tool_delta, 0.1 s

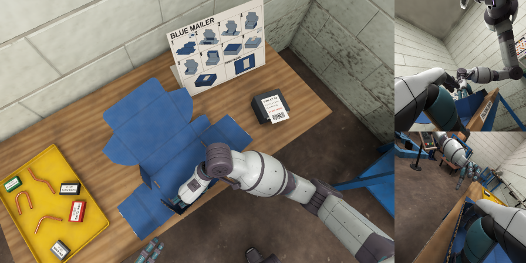R -26 945 81, -6 100 4, -77 -2 -63, 69, tips 21 13 153, 29 103 155, 6 103 154. L -155 913 -125, 51 53 68, -32 85 -42, 119, tips 21 14 152, 30 -129 154, 5 -130 155. Base. Camera 978, 0 94 33, 100 0 0

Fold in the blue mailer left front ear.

R511501500500500498499t500500500i500500500m500500500 L500500500t500500500i500500500m500500500 B500500500
